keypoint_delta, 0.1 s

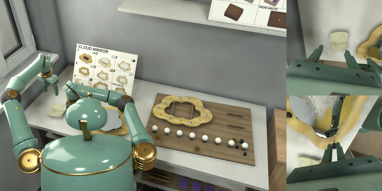R -351 1095 1088, 0 100 0, 28 0 -96, 15. L -518 1023 1227, 1 100 0, 92 0 -40, 70. Base. Camera 1163, 1 65 76, 100 -2 0

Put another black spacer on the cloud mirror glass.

R500505501504500485495500514 L500500500 B500500500
